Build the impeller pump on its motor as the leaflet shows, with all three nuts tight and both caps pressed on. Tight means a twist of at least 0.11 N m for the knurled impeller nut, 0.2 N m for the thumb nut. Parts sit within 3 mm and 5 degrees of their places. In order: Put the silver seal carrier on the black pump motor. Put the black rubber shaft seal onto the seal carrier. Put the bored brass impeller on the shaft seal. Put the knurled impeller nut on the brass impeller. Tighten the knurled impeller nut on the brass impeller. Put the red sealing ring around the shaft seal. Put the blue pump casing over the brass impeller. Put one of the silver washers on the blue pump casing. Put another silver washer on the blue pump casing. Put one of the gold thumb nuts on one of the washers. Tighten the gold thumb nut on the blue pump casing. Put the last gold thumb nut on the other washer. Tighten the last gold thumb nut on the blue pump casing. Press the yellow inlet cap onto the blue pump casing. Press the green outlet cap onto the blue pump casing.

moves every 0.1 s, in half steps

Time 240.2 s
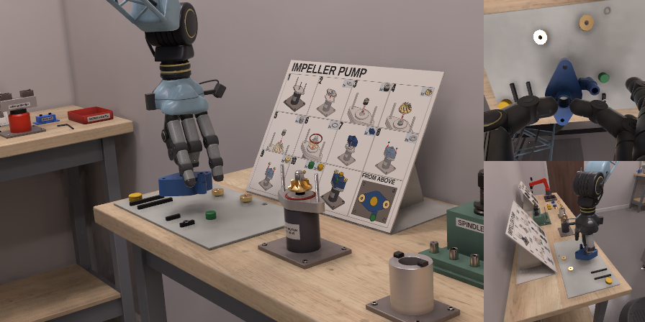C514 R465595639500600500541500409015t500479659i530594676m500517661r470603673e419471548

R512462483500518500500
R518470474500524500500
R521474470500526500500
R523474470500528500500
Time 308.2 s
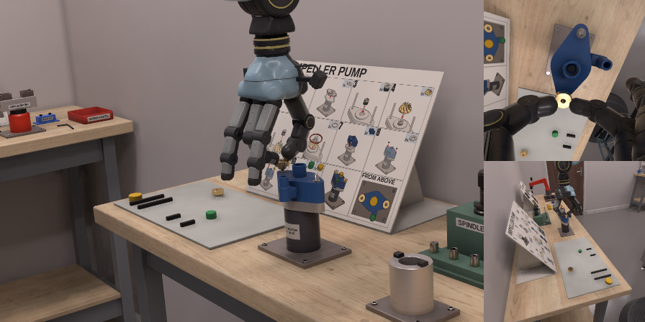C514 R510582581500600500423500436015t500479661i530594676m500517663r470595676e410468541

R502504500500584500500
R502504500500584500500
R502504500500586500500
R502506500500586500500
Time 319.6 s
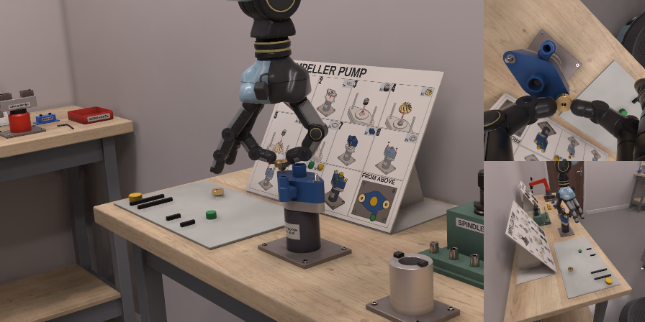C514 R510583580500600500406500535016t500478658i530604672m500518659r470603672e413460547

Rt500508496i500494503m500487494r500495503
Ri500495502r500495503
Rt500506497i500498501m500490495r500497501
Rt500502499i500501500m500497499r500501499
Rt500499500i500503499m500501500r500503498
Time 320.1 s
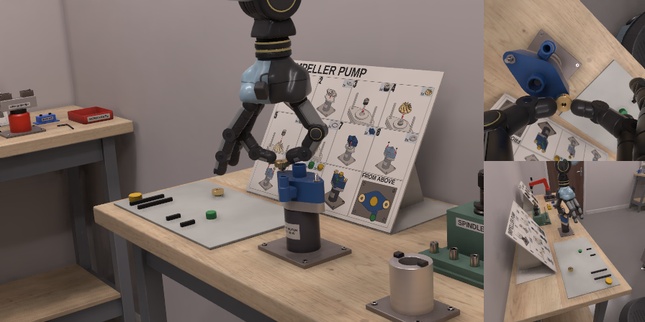C514 R510583580500600500406500535017t500478658i530599674m500518660r470599674e413460547

hold
Rt500498500m500501500r500502499
Rt500498500m500502500
Rt500496500m500504500
Rm500505500
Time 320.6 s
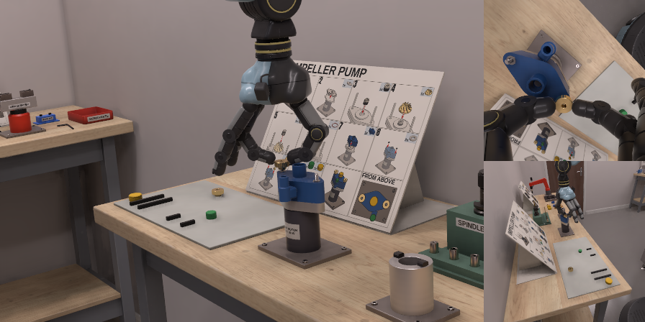C514 R510584580500600500406500534021t500476658i530601673m500521659r470601673e413460547

Ri500508495r500508496
Ri500515490r500513492
R500498500500494500500i500516489r500515490
R500498500500474500500i500513491m500500501r500514490
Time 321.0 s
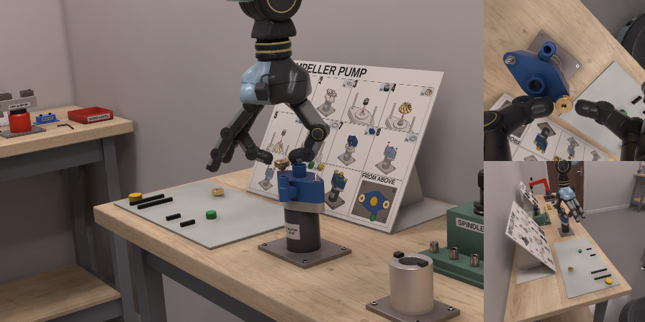C514 R510584580500600500406500533027t500474657i530614665m500524659r470613666e413460547

R500500500500450500500i500509493r500510493
R498502502500430500500i500506495r500507495
R498500502500418500500i500504497r500503497
R498500500500412500500i500503498
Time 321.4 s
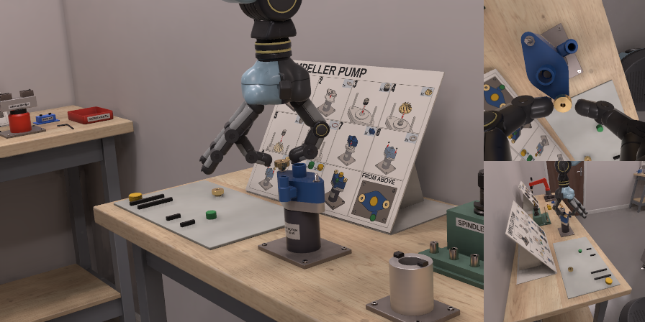C514 R510584580500600500401500486028t500473658i530624658m500524660r470623659e412464544

R500500502500412500500r500503498
R500502500500414500500e492528483
R500500502500414498500r500503497
R498500500500414498500
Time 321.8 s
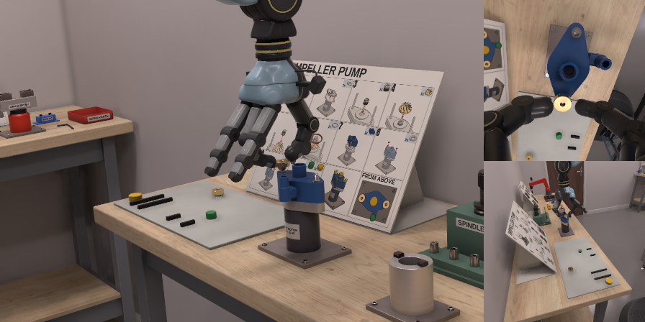C514 R510584580500600500429500429028t500473658i530625657m500524660r470624657e410470541

R500498502500414500500
R502500500500418500500
R502502500500432500500
R500500500500450500500
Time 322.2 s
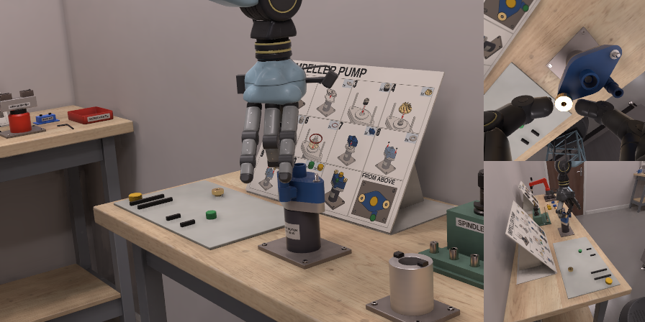C514 R510584580500600500480500402028t500473658i530625657m500524660r470624657e410474539

R500498502500470500500
hold
hold
Rt500501500m500499500
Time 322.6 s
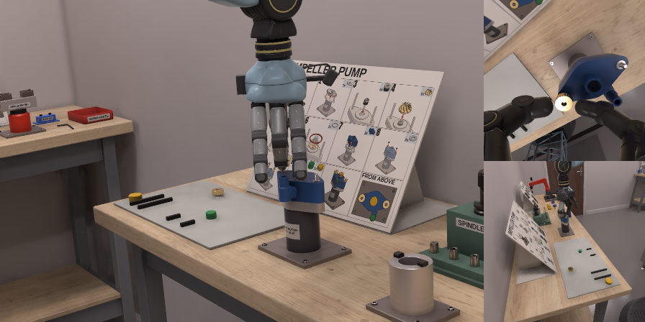C514 R510584580500600500493500400027t500473658i530625657m500524660r470624657e410474538

R498500500t500505500m500495500
Rm500495500
Rt500504500m500495500
Rt500503500m500496500
Rt500499500m500498499
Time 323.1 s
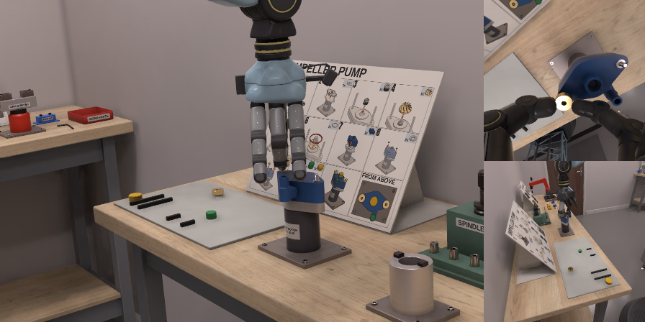C514 R510584580500600500493500400019t500478658i530625657m500520661r470624657e410474538

R500500500500502500500t500501499i500498502m500495497r500497503
R500500500500520500500i500496503r500494505e500502500
R500500500500544500500t500503499i500495504m500494498r500493506
R500500500500566500500m500495499
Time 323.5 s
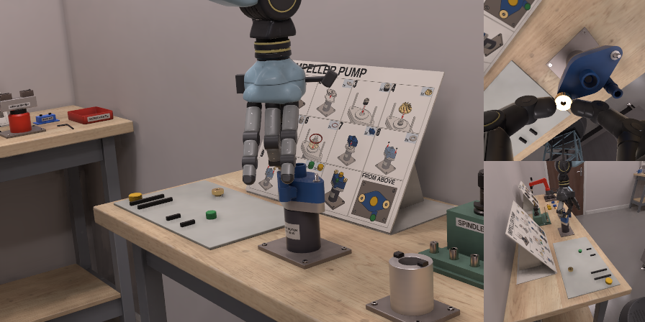C514 R510583580500600500472500404017t500477658i530620661m500518660r470619662e409474538

R502500500500580500500i500494505r500495503
R502502500500586500500i500494505r500497502
R502502500500588500500r500497502
R500502500500588500500e507482511
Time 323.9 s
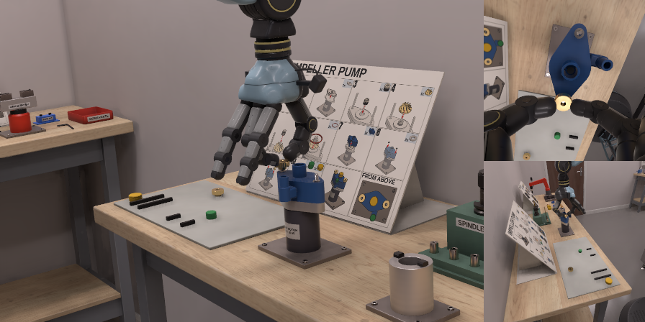C514 R510583580500600500420500439017t500478658i530614665m500518660r470614665e411469541

R500502500500586500500i500500499
R500502500500586500500
R500502500500586500500i500499500
R502502500500588502500
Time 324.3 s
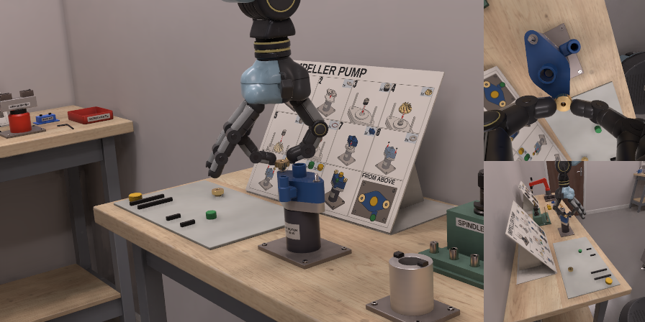C514 R510583580501600500400501499017t500478658i530614665m500518660r470614666e412464544

R502502500500576502500
R502502500500556500500
R500502500500532500500
R500502498500514500500
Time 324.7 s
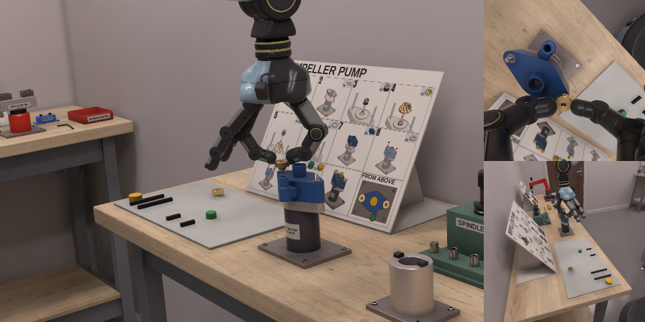C514 R510583580500600500406500534017t500478658i530613666m500518660r470614666e413460547

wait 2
Rt500502499m500497499
Rt500501500m500499500
Rt500499500m500501500
hold
Rt500498500m500501500
Rt500498500m500502500
Rt500496500m500504500
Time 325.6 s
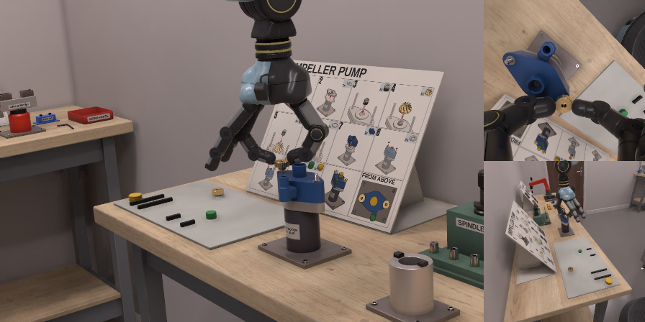C514 R510584580500600500406500535020t500476658i530613666m500520660r470614666e413460547

Rm500505500
Rt500498500i500503498r500503498
Ri500507495r500507495
R500500502500494500500i500509494r500508494
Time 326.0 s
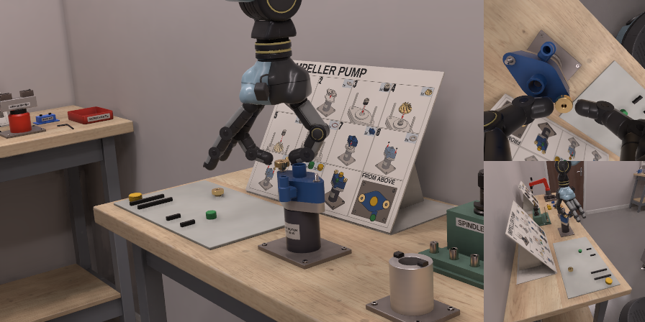C514 R510584580500600500406500534027t500474658i530618662m500524660r470618662e413460547

R500500502500472500500i500507494r500507494
R500500500500448500500i500504496e494520484
R500500498500428500500i500503498r500503497
R498500500500418500500
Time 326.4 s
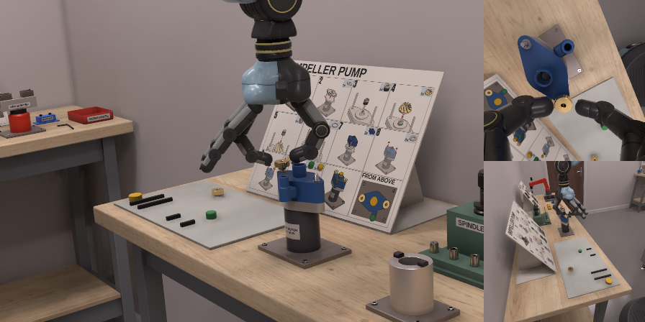C514 R510584580500600500400500494027t500474658i530624657m500524660r470624657e412463545

R500500502500414500500
R500500502500414500500
R500500500500414498500
R500500500500414500500
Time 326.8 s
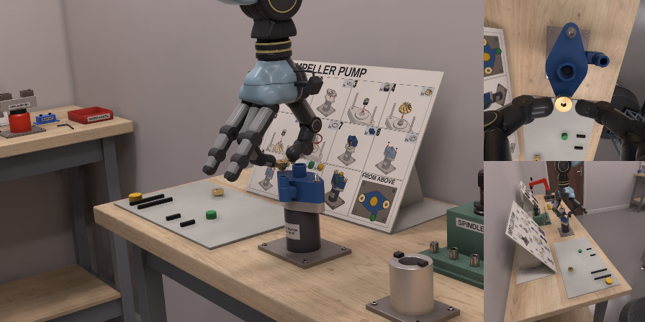C514 R510584580500600500424500435027t500474658i530625657m500524660r470624657e411468542

R498500500500414500500e494528484
R500500502500414500500
R498502500500416500500
R500500500500432500500
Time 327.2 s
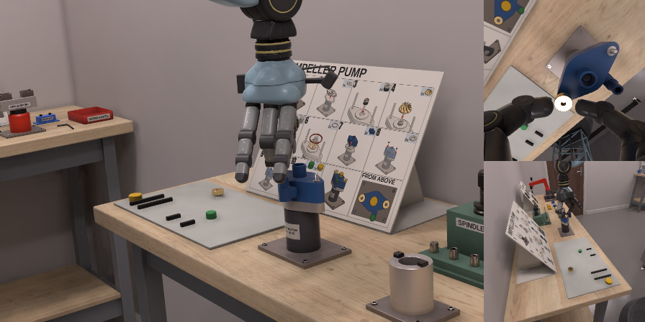C514 R510584580500600500475500403027t500474658i530624657m500524660r470624657e410473539

R500500500500450500500
R500500500500472500500
R500500500500490500500
hold
